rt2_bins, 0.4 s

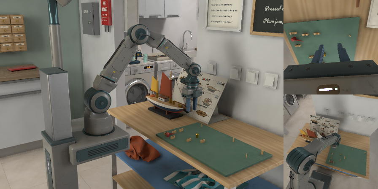R 562 -140 140, 1 1 -100, 100 0 1, 36. Camera -511 -1269 671, 53 80 -28, 84 -55 0

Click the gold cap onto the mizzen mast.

0 109 73 96 128 128 127 171
